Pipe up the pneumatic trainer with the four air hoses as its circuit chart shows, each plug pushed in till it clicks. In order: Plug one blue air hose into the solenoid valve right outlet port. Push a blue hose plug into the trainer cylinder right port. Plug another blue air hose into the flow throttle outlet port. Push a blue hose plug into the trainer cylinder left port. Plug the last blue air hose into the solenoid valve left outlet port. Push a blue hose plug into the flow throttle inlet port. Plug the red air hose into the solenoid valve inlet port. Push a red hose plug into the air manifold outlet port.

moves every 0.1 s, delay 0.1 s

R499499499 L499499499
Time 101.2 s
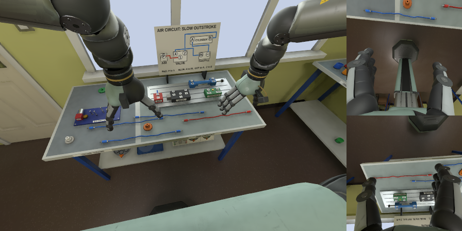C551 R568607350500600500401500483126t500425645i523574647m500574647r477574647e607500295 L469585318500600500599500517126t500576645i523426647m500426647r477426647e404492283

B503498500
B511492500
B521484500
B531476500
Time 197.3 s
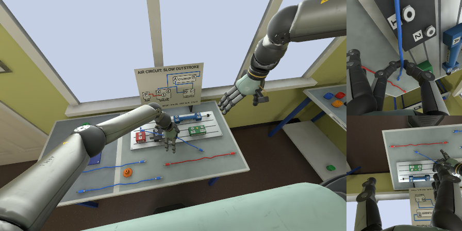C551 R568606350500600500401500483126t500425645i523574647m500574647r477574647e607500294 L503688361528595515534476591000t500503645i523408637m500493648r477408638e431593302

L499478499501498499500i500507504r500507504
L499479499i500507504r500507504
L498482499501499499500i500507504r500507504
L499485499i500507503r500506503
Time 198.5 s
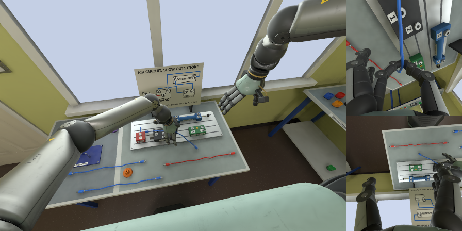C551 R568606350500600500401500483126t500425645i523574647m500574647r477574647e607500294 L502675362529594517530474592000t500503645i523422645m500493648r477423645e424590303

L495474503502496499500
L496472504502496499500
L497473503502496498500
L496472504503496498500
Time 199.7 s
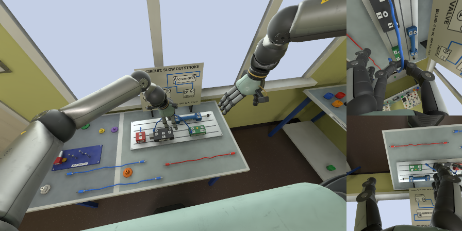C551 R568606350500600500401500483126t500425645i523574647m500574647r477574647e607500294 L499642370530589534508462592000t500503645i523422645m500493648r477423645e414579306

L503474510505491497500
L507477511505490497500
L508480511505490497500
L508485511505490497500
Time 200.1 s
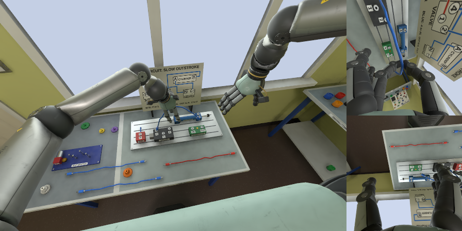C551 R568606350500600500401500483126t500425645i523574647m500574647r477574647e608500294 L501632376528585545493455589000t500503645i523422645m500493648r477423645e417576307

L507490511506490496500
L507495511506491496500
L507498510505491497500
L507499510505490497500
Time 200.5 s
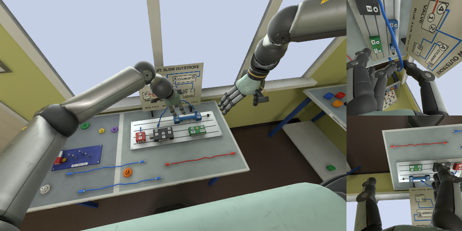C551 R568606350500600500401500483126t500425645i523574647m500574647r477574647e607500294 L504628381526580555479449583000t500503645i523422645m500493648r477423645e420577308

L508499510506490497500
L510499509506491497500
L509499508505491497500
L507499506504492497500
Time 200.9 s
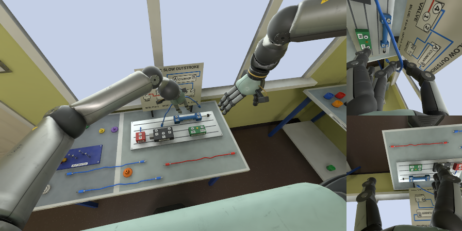C551 R568606350500600500401500483126t500425645i523574647m500574647r477574647e607500294 L508628386520574564465445575000t500503645i523422645m500493648r477423645e425579308

L504499504503495498500
L501499501502498499500
L500499499
hold
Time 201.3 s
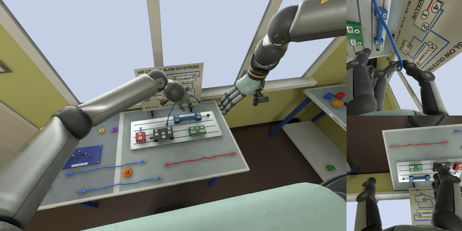C551 R568606350500600500401500483126t500425645i523574647m500574647r477574647e607500294 L510628388518571568459443571000t500503645i523422645m500493648r477423645e426580308

hold
hold
hold
hold
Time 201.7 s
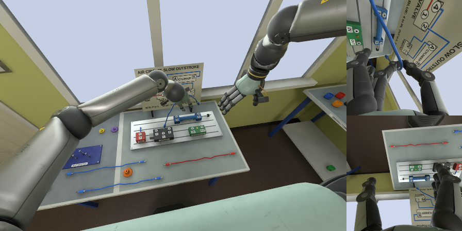C551 R568606350500600500401500483126t500425645i523574647m500574647r477574647e607500294 L510628388518571568459443571000t500503645i523422645m500493648r477423645e426580308

hold
hold
hold
hold
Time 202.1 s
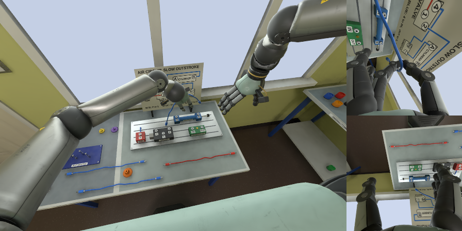C551 R568606350500600500401500483126t500425645i523574647m500574647r477574647e607500294 L510628388518571568459443571000t500503645i523422645m500493648r477423645e426580308

hold
hold
hold
hold
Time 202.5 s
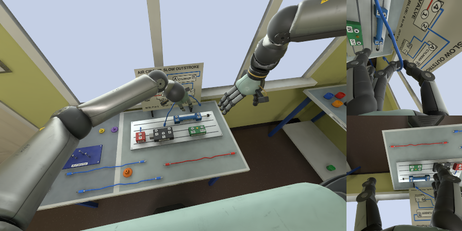C551 R568606350500600500401500483126t500425645i523574647m500574647r477574647e607500294 L510628388518571568459443571000t500503645i523422645m500493648r477423645e426580308

hold
hold
hold
hold
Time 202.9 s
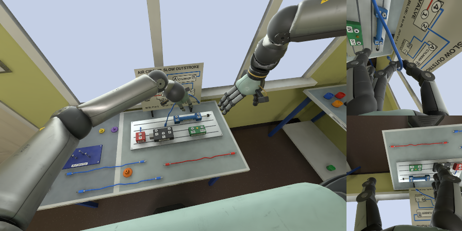C551 R568606350500600500401500483126t500425645i523574647m500574647r477574647e607500294 L510628388518571568459443571000t500503645i523422645m500493648r477423645e426580308

hold
hold
hold
hold
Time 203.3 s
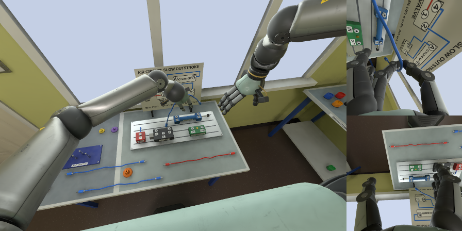C551 R568606350500600500401500483126t500425645i523574647m500574647r477574647e607500294 L510628388518571568459443571000t500503645i523422645m500493648r477423645e426580308

hold
hold
hold
hold
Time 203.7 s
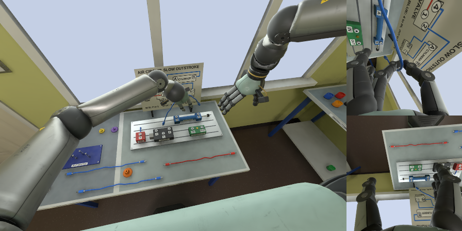C551 R568606350500600500401500483126t500425645i523574647m500574647r477574647e607500294 L510628388518571568459443571000t500503645i523422645m500493648r477423645e426580308

hold
hold
hold
hold
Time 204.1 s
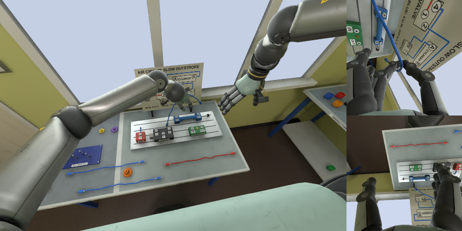C551 R568606350500600500401500483126t500425645i523574647m500574647r477574647e607500294 L510628388518571568459443571000t500503645i523422645m500493648r477423645e426580308

hold
hold
hold
hold
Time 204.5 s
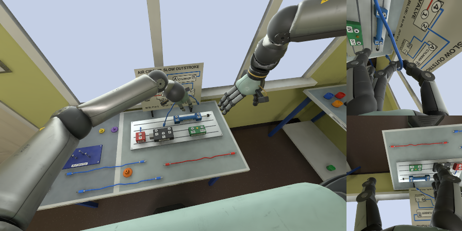C551 R568606350500600500401500483126t500425645i523574647m500574647r477574647e607500294 L510628388518571568459443571000t500503645i523422645m500493648r477423645e426580308

hold
hold
hold
hold
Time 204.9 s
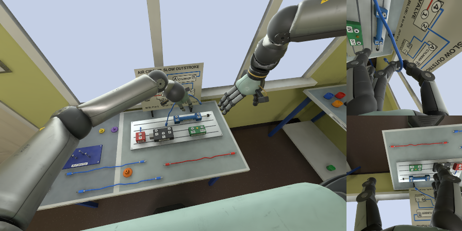C551 R568606350500600500401500483126t500425645i523574647m500574647r477574647e607500294 L510628388518571568459443571000t500503645i523422645m500493648r477423645e426580308

hold
hold
hold
hold
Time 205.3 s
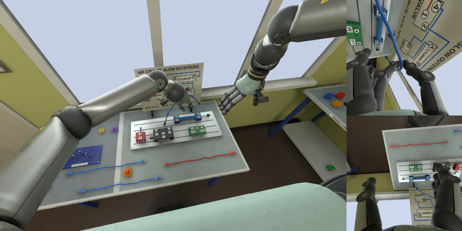C551 R568606350500600500401500483126t500425645i523574647m500574647r477574647e607500294 L510628388518571568459443571000t500503645i523422645m500493648r477423645e426580308

hold
hold
hold
hold
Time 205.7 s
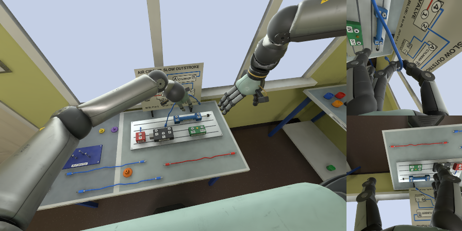C551 R568606350500600500401500483126t500425645i523574647m500574647r477574647e607500294 L510628388518571568459443571000t500503645i523422645m500493648r477423645e426580308

hold
hold
hold
hold
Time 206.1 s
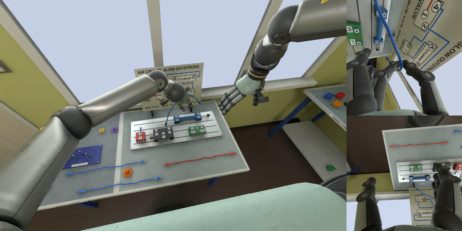C551 R568606350500600500401500483126t500425645i523574647m500574647r477574647e607500294 L510628388518571568459443571000t500503645i523422645m500493648r477423645e426580308

hold
hold
hold
hold
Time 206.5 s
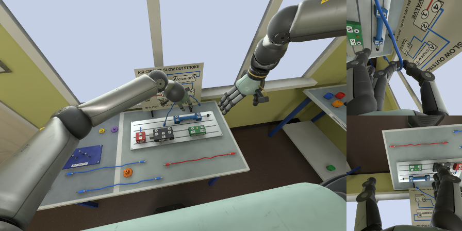C551 R568606350500600500401500483126t500425645i523574647m500574647r477574647e607500294 L510628388518571568459443571000t500503645i523422645m500493648r477423645e426580308

hold
hold
hold
hold
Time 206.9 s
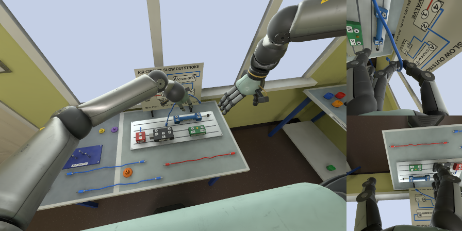C551 R568606350500600500401500483126t500425645i523574647m500574647r477574647e607500294 L510628388518571568459443571000t500503645i523422645m500493648r477423645e426580308

hold
hold
hold
hold
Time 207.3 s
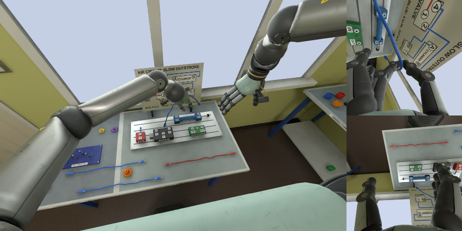C551 R568606350500600500401500483126t500425645i523574647m500574647r477574647e607500294 L510628388518571568459443571000t500503645i523422645m500493648r477423645e426580308

hold
hold
hold
hold
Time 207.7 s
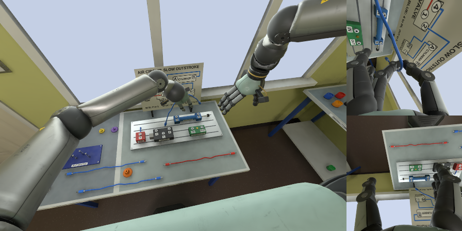C551 R568606350500600500401500483126t500425645i523574647m500574647r477574647e607500294 L510628388518571568459443571000t500503645i523422645m500493648r477423645e426580308

hold
hold
hold
hold
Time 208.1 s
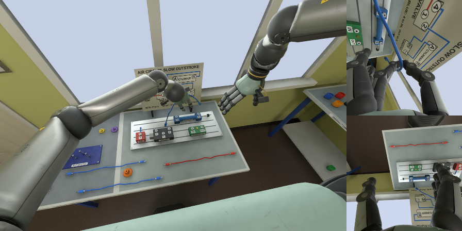C551 R568606350500600500401500483126t500425645i523574647m500574647r477574647e607500294 L510628388518571568459443571000t500503645i523422645m500493648r477423645e426580308

hold
hold
hold
hold
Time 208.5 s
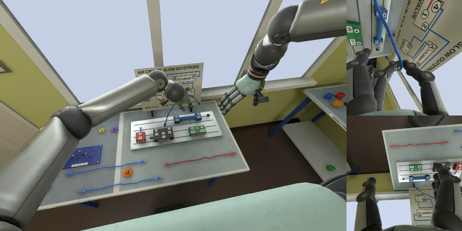C551 R568606350500600500401500483126t500425645i523574647m500574647r477574647e607500294 L510628388518571568459443571000t500503645i523422645m500493648r477423645e426580308

hold
hold
hold
hold
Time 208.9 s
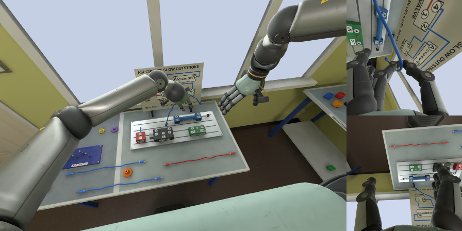C551 R568606350500600500401500483126t500425645i523574647m500574647r477574647e607500294 L510628388518571568459443571000t500503645i523422645m500493648r477423645e426580308

hold
hold
hold
hold
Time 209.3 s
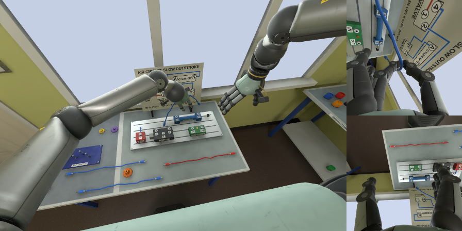C551 R568606350500600500401500483126t500425645i523574647m500574647r477574647e607500294 L510628388518571568459443571000t500503645i523422645m500493648r477423645e426580308

hold
hold
hold
hold
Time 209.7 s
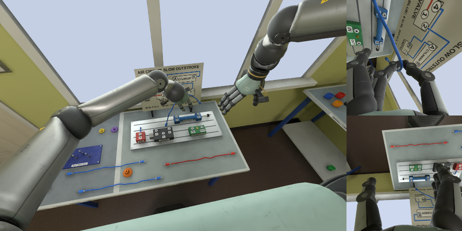C551 R568606350500600500401500483126t500425645i523574647m500574647r477574647e607500294 L510628388518571568459443571000t500503645i523422645m500493648r477423645e426580308

hold
hold
hold
hold
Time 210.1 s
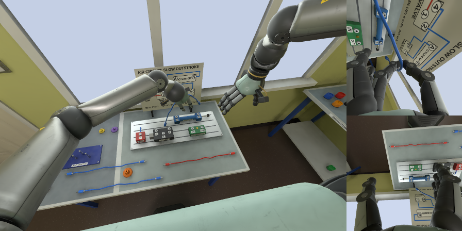C551 R568606350500600500401500483126t500425645i523574647m500574647r477574647e607500294 L510628388518571568459443571000t500503645i523422645m500493648r477423645e426580308

hold
hold
hold
hold
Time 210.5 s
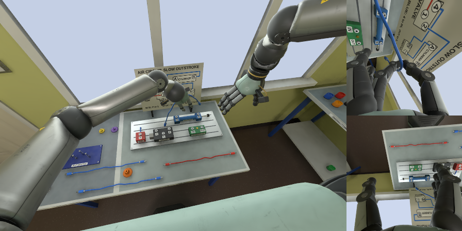C551 R568606350500600500401500483126t500425645i523574647m500574647r477574647e607500294 L510628388518571568459443571000t500503645i523422645m500493648r477423645e426580308

hold
hold
hold
hold
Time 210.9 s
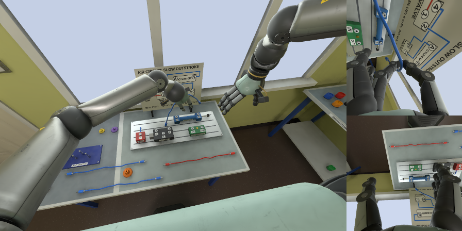C551 R568606350500600500401500483126t500425645i523574647m500574647r477574647e607500294 L510628388518571568459443571000t500503645i523422645m500493648r477423645e426580308

hold
hold
hold
hold
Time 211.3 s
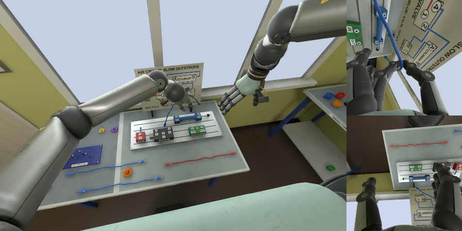C551 R568606350500600500401500483126t500425645i523574647m500574647r477574647e607500294 L510628388518571568459443571000t500503645i523422645m500493648r477423645e426580308

hold
hold
hold
hold
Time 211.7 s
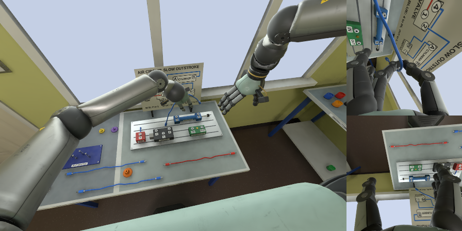C551 R568606350500600500401500483126t500425645i523574647m500574647r477574647e607500294 L510628388518571568459443571000t500503645i523422645m500493648r477423645e426580308

hold
hold
hold
hold
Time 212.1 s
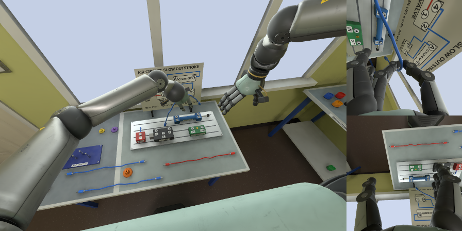C551 R568606350500600500401500483126t500425645i523574647m500574647r477574647e607500294 L510628388518571568459443571000t500503645i523422645m500493648r477423645e426580308

hold
hold
hold
hold
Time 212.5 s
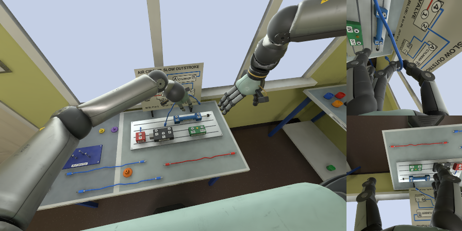C551 R568606350500600500401500483126t500425645i523574647m500574647r477574647e607500294 L510628388518571568459443571000t500503645i523422645m500493648r477423645e426580308

hold
hold
L499499500499499498500
L500500501498499497500
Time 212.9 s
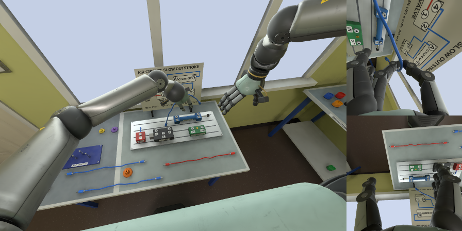C551 R568606350500600500401500483126t500425645i523574647m500574647r477574647e607500294 L510628388518571568459443571000t500503645i523422645m500493648r477423645e426580308

L500501501496499495500
L500502501495499494500
L500502503495498493500
L501502503495498493500
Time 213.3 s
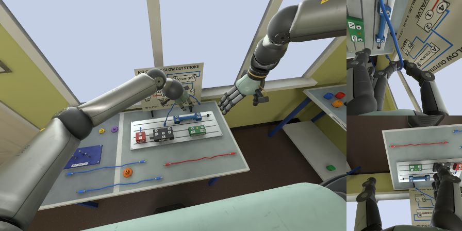C551 R568606350500600500401500483126t500425645i523574647m500574647r477574647e607500294 L511630390522574564453451573000t500503645i523422645m500493648r477423645e427581308

L500501503494498493500
L500502502494499494500
L500502502495499494500
L500502502495499494500
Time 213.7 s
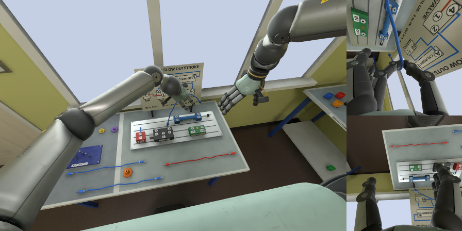C551 R568606350500600500401500483126t500425645i523574647m500574647r477574647e607500294 L512631391528577558447462576000t500503645i523422645m500493648r477423645e428582307

L500501502495498493500
L500501502494498493500
L500502503494498494500
L501502503495499494500
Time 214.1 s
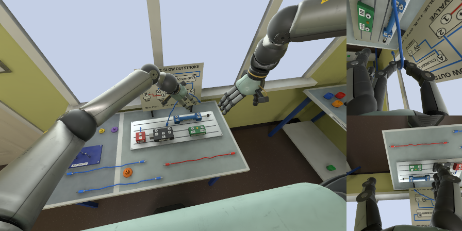C551 R568606349500600500401500483126t500425645i523574647m500574647r477574647e607500294 L512632393534579552442474577000t500503645i523422645m500493648r477423645e430582307

L500502502495499493500
L500501502495498493500
L500502503495498493500
L500502502495499494500
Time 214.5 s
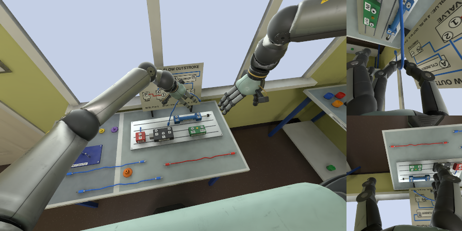C551 R568606349500600500401500483126t500425645i523574647m500574647r477574647e607500294 L513633395540579547438486577000t500503645i523422645m500493648r477423645e431583307

L500501501496499495500
L500499501497499496500
hold
hold
